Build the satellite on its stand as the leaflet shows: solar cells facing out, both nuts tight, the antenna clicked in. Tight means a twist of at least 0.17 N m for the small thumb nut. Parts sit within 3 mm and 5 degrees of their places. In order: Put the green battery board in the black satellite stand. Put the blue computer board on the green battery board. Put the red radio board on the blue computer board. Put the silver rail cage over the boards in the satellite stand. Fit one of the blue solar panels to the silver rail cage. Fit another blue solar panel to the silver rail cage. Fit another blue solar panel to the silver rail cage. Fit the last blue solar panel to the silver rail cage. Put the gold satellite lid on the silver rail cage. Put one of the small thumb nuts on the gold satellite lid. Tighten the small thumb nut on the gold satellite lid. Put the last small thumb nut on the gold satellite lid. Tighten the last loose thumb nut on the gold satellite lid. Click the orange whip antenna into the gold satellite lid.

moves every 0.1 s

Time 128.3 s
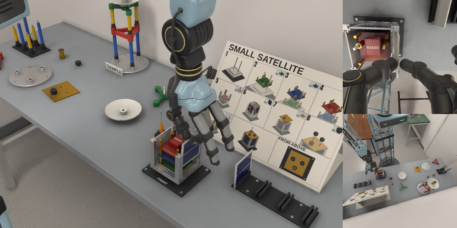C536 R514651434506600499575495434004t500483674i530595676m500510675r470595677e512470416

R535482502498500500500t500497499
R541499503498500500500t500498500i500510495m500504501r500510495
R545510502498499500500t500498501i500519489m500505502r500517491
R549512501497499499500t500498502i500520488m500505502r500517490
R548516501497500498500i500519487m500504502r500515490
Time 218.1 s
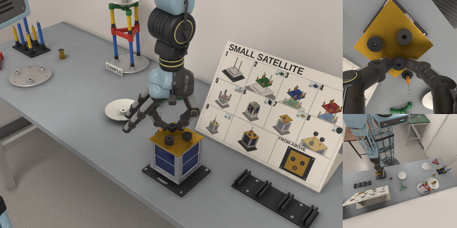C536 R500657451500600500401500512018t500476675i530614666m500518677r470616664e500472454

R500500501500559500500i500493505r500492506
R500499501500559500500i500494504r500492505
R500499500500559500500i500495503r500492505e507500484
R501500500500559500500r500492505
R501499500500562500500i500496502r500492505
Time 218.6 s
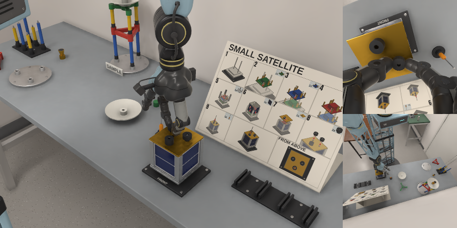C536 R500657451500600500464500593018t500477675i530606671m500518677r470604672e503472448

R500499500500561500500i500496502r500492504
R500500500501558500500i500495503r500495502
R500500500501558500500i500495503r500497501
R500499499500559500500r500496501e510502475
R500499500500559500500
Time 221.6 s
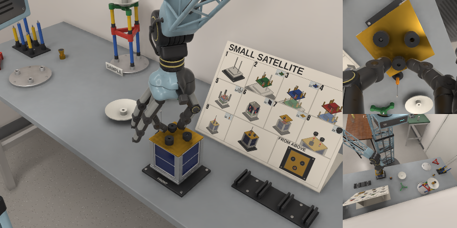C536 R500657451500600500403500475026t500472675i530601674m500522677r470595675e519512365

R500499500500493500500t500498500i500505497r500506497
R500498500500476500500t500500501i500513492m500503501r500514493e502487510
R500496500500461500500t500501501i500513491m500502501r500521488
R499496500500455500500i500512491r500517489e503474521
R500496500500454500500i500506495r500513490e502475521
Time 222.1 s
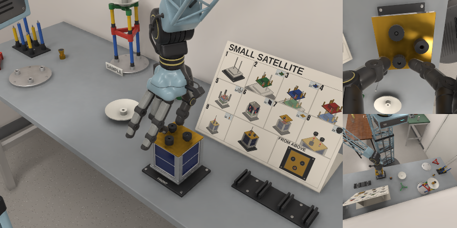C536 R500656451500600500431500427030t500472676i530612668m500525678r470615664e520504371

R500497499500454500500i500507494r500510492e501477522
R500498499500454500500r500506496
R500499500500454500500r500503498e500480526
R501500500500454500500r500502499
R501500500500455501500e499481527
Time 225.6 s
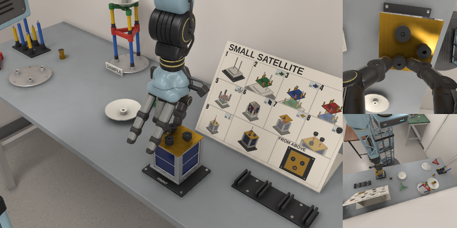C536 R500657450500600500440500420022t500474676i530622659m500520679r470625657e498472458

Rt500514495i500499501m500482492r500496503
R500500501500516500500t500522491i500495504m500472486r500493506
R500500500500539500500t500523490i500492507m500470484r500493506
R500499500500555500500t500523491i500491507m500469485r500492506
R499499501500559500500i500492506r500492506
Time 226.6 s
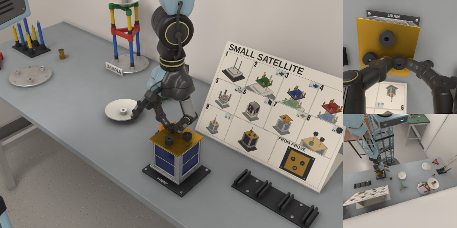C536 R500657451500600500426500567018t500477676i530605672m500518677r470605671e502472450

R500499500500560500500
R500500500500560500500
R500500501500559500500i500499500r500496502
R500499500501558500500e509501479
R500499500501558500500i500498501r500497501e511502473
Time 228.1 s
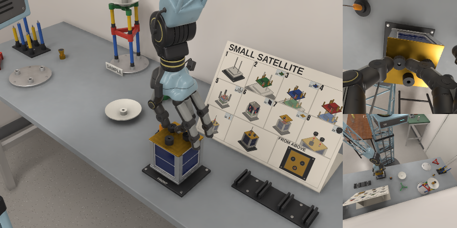C536 R501657451500600500576500435018t500478675i530596676m500518678r470594676e519485400

R499500500500548500500e504520463
R500499500501547500500
R499499500501546500500
R499500500500546500500e501519470
R499500500500546500500
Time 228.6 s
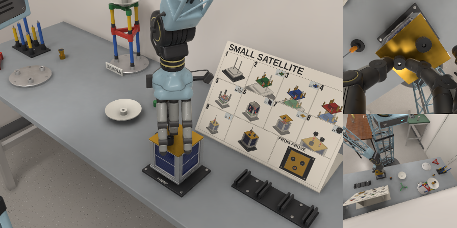C536 R501657451500600500501500400018t500478675i530596676m500518678r470594676e520495384

R499500500500545500500e499522472
R499500500500545499500
R499500500500546499500e498521474
R499499500501546500500t500520492i500499500m500470486
R499500500501546500500t500510496m500485494e496524474
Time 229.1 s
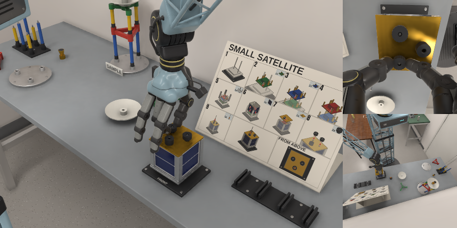C536 R500657451500600500427500432018t500478676i530595676m500518678r470594676e520507370

R499500500500545500500t500500499i500501500m500499500
R499499501500542500500t500499500i500501500m500501500e495524478
R499500501500527500500
R499500500500511499500t500500499m500501500
Rt500499500m500501500
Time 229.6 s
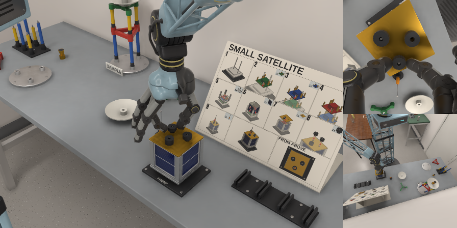C536 R500657451500600500403500475023t500475676i530596676m500521678r470594676e518516362

Rt500497500m500504500
Rt500496500
hold
R500500500500496500500t500499500i500506497m500502500r500507497
R500498500500481500500t500501500i500517490r500518490
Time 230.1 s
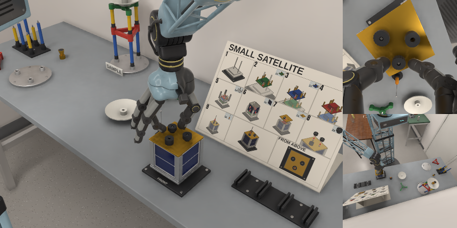C536 R500657451500600500405500470030t500471676i530598675m500525678r470597675e518516362

R500497499500464500500i500520488m500501500r500520489e504477517
R500497500500455501500i500516490r500519488e504474520
R501497500500454500500i500513490r500514489
R500497500500454500500i500510492r500510492e502477522
R500497500500454500500
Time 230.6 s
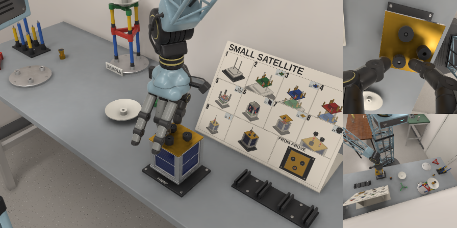C536 R500655451501600500456500410029t500472676i530622659m500525678r470622659e520503372

R500499500500454501500r500504497e501479524
R501499499500453500500
R501500500500453500500e500481527
R500499500500454500500
R500500500500454500500e499481527
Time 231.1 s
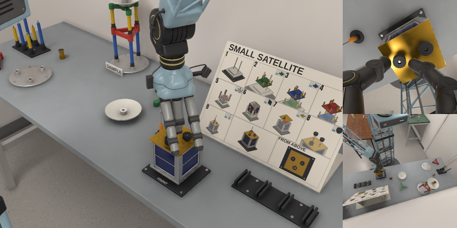C536 R501655450500600500538500407029t500473676i530624657m500525678r470625657e520492386

R500499500499454500500e498482529
R501499500499454500500
R501500501500453500500e496482533
R500500501500452500500e496483532
R500500501500451500500
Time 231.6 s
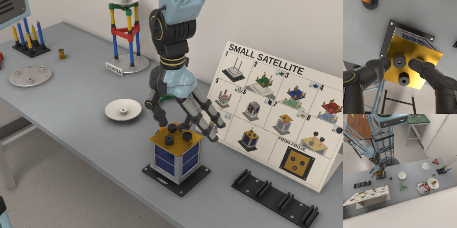C536 R501655451500600500595500469029t500473676i530624657m500525678r470625657e518483402

R500499501499450500500e492482540
R500499501499449500500
R500499501500448500500
R500499500500447500500e486485548
R499500500499445500500e486488547
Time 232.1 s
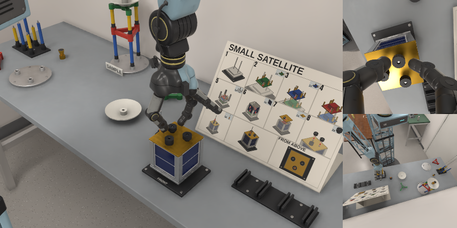C536 R501655451500600501580500559029t500473676i530624657m500525678r470625657e512474423

R499500501499443500500
R499500501500442500500
R499500500500442500500
R499500499499443499500
R499500500499443499500
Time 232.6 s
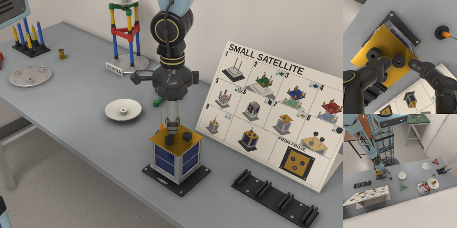C536 R501655451500600500487500599029t500473676i530624657m500525678r470625657e506471441

R499500500499443500500
R499500499499443500500e493499514
R500500500500443500500
R500501499500442500500
R500503499500442500500m500499500
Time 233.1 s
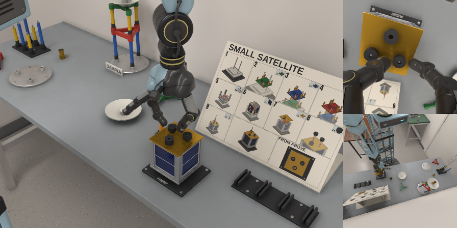C536 R500656451500600500407500538029t500473676i530624657m500525678r470625657e502470448

R499504500500443500500t500503500m500496500
R500503499500443499500t500505500m500494500
R500501500500458499500
R499501500500480500500t500505500m500494500
Rt500501500m500498500
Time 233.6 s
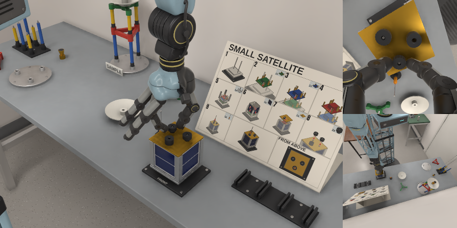C536 R500657451500600500405500468021t500476676i530624657m500520679r470625657e501472453

Rt500509497i500497503m500486495r500498502
Rt500517493i500493506m500475488r500494505
R499500501500516500500t500522490m500468483r500491508
R500500501500539500500i500492506r500491507
R500499500500555500500t500522491i500492506m500469485r500492506
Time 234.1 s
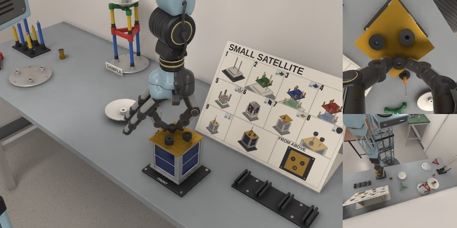C536 R500657451500600500400500504018t500477675i530616664m500518677r470616665e501472452

R500499500500559500500i500492506r500492506e506499488
R500499501500559500500i500492505r500492505
R500499501500559500500i500492505r500492505
R500499500500559500500i500493504r500495503e506500486
R500499501500559500500i500492505r500494503
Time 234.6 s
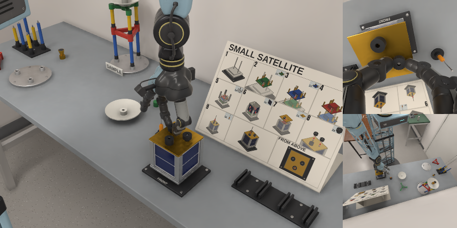C536 R500657451500600500457500590018t500477675i530605672m500518677r470605671e504472447

R500499500500559500500e508501481
R500499500500559500500
R500499500501559500500i500498501r500495502
R500499500501559500500r500495502e513505465
R500499500501559500500e515507458
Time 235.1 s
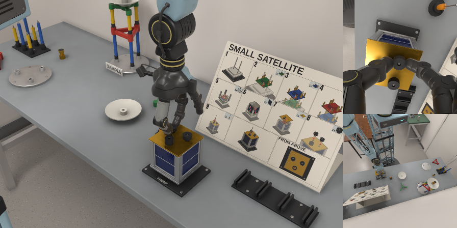C536 R501657451500600500560500580018t500477675i530599675m500518678r470597675e509474434

R500500500500559500500i500499500r500496502e516511452
R500500500500557500500
R500499500501554500500e513516450
R500499500501551500500i500498501e512517450
R500500500501550500500
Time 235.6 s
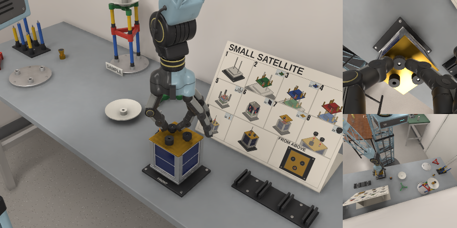C536 R501657451500600499600500492018t500477675i530598675m500518678r470594676e517481410

R500500500501549500500e507518458
R500499500501548500500
R500500500501548500500e504519463
R500500500500547500500
R500500500500546500500e502521468
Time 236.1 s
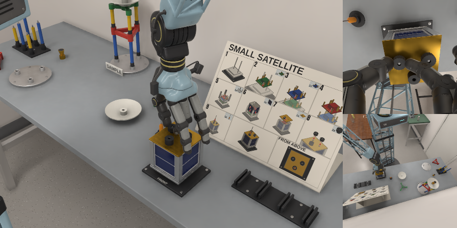C536 R501657451500600500558500419018t500477675i530596676m500518678r470594677e520490391

R500500500500546500500
R499500500501546500500e500522470
R499500500501546499500
R499499500500546500500e499521471
R499500500500545500500
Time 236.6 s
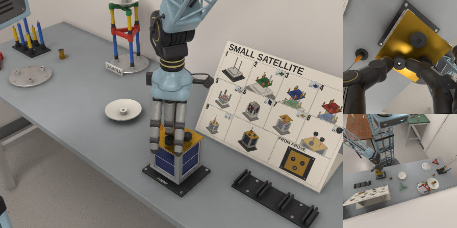C536 R501657451500600500478500402018t500477675i530596676m500518678r470594677e520501377

R499500500500545500500e497524474
R499500500500546499500
R499499500500546500500e496523476
R499500500500546500500
R499500500500546500500e494526476
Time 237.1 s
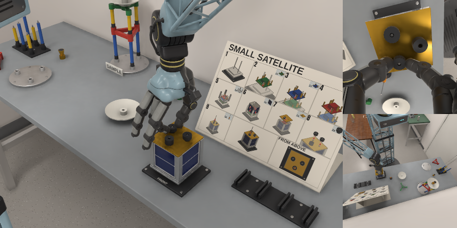C536 R500657451500600499413499451018t500477675i530596676m500518678r470594677e519513364

R499500500500545499500
R499500500500545499500
R499500501500546500500e493525481
R499500501500545500500
R499500500500531500500e494519486
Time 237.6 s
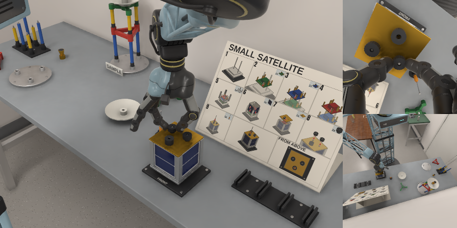C536 R500657451499600500404500528018t500477675i530596676m500518678r470594677e515526354

R499500500500513499500
R499500500500503499500
hold
R499500500500501500500
R499500500500513500500
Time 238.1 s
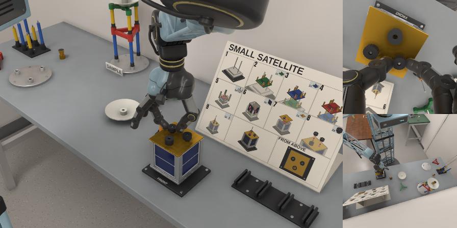C536 R500657451500600500406500535018t500477675i530596676m500519678r470594677e514529353

R499500500500527500500e494517490
R499500500500525500500
R498500499500512500500
hold
hold
Rt500513495i500499500m500480492
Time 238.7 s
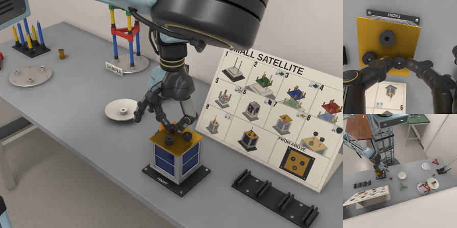C536 R500657451500600500418500558018t500477675i530596676m500518678r470594677e513533350

Rt500502499i500499500m500496499
Rt500499500i500501500m500501500
Ri500501500
Rt500500499m500501500
Rt500500499m500501500
Rt500497500m500504500
Rt500497500
Rt500497500
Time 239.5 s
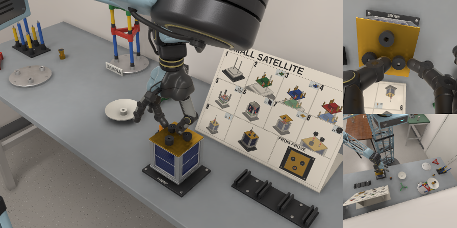C536 R500657451500600500419500558027t500472675i530597676m500523678r470594677e513533350

Ri500505497m500502500r500506497
Rt500500501i500513492m500502500r500515492
hold
hold
R500484500t500502500i500519486m500499500r500519486
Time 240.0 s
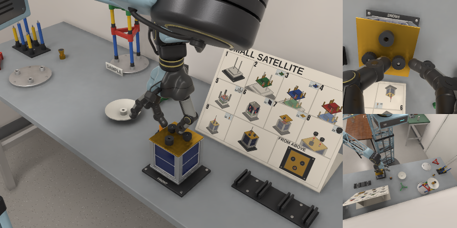C536 R500657451500600500419500558030t500472676i530609669m500525678r470609669e513533350

R500470502500496500500t500503499i500515489m500496499r500516488
R497469512500482500500t500506498i500507495m500491497r500508494e507473513
R494479523499467501500t500501500i500505496m500499500r500505495e513476528
R492492531499456501500e516483541
R492503533499452501500r500504497e517489548
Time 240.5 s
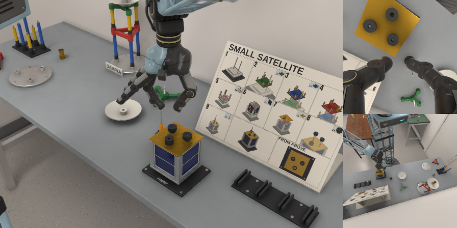C536 R497646461500600499401500511024t500475676i530624657m500522678r470623658e517522359

R491510533499452501500e515494549
R492510532500453501500e512496547
R492510532500453502500e510496545
R492510532500454502500e508495545
R493516530500455502500e506503545
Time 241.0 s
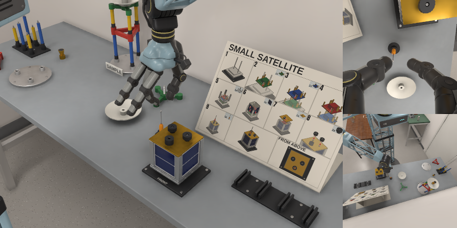C536 R493652477498600497426497432025t500474676i530625657m500523678r470625657e523519385

R493523529500458501500e504509544
R495527520500470501500
R497527510500485501500
R499518502501496500500
hold
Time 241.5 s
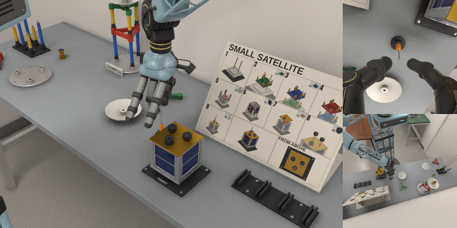C536 R491664484498600496456496410025t500474676i530625657m500523678r470625657e524525400

R500501500
R500500500500500500500
R500500500
hold
Rt500501500m500499500
R500508500t500502499i500499501m500497499r500499500
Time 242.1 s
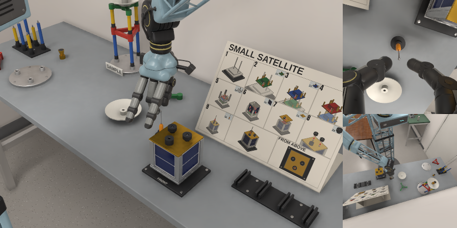C536 R491664484498600496456496410025t500474676i530625657m500523678r470625657e524525399

R500519500t500501500i500500499m500499500r500499500e499517501
R500529500i500500499r500500499
R501533499i500501499
R501533499
R500528499r500500501e497523503
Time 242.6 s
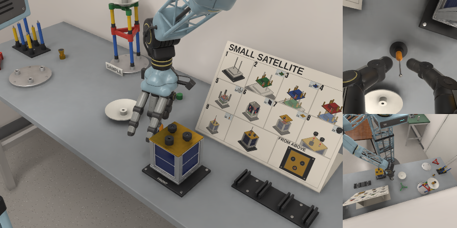C536 R492678484498600496456495411023t500475676i530625656m500522678r470624657e523536402

R499520498
R500513499r500500501
R500506500
hold
R500500500
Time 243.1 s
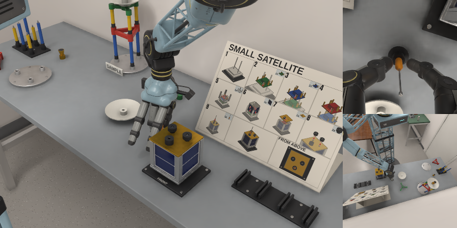C536 R492684484498600496456496411023t500475676i530625656m500522678r470624658e522541402

Rt500501500r500501499
Rt500504500m500496500
Rt500505500
Rt500505500m500496500
Rt500505500m500495500
Rt500505500
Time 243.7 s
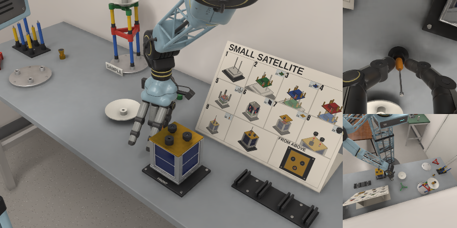C536 R492684484498600496456496411014t500480676i530625656m500518678r470623658e522541402

Rt500505500m500495500
Rt500501500m500499500
Rt500505497i500497502m500491496r500500499
Rt500512495i500493506m500480491r500497503
Rt500518491i500493506m500472485r500493506
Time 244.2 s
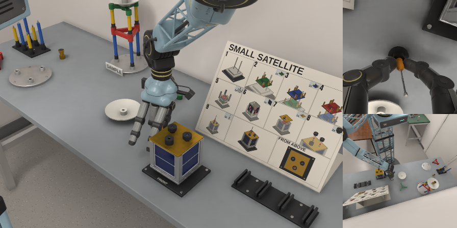C536 R492684484498600496456496411008t500483675i530622659m500514677r470621661e522541402

R500499500i500492506m500473487r500492506
R500498500t500518492i500492506r500491506
R500496500i500492506r500493505
R500493500i500492505r500492505
R500489500i500492505r500492505
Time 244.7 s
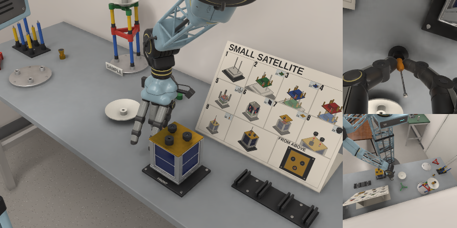C536 R492682484498600496456496411006t500484675i530611668m500514677r470610669e522539402

R500487500i500492505r500492505
R500490500i500492505r500494504
Ri500492505r500495502
Ri500493504r500498501
hold
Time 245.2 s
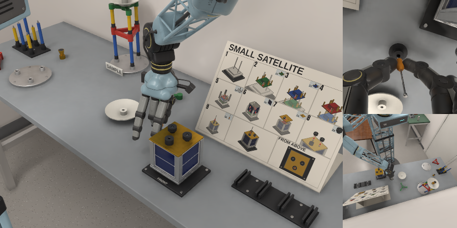C536 R492679484498600496456496411006t500484675i530599675m500514677r470600674e523536402

Rr500497501
hold
R500499500
R500487500i500499500r500497501
R500472501e502482493
R500456500
